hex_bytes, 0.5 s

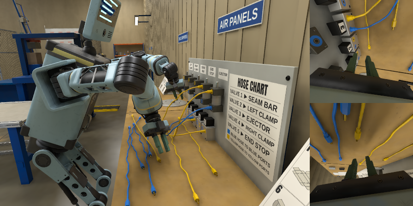R 25 395 721, 30 76 -58, 81 12 58, 25. L 150 291 1208, 30 91 28, -93 22 29, 25. Base. Camera 466, -1 26 97, 100 3 0

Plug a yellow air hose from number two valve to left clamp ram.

444B62B219AE936BC7C4D76D95FBDC5376D55E8C4D800800800
